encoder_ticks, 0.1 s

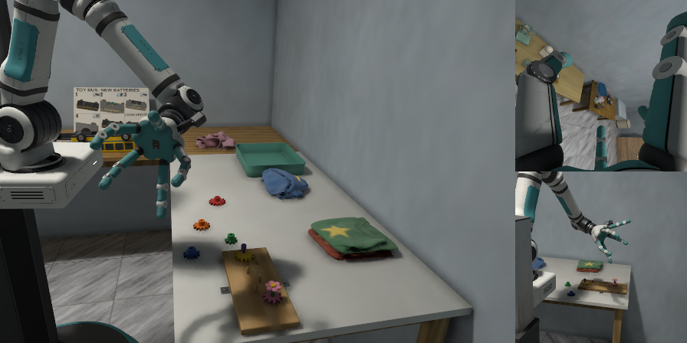R joints 14 10 127 -76 79 -141, 389 -325 355, -27 -92 -30, -96 24 12, 137, tips 0 -77 147, 113 -37 129, 45 62 147, -45 62 147, -113 -37 129. Torso joints 652. Camera 536 -949 589, 11 93 -35, 99 -10 4
2202,2164,3489,1183,2949,440,137,0,-77,147,113,-37,129,45,62,147,-45,62,147,-113,-37,129,652

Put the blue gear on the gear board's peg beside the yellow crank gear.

2186,2144,3453,1292,2945,425,121,0,-71,147,113,-37,129,39,53,147,-39,53,147,-113,-37,129,652
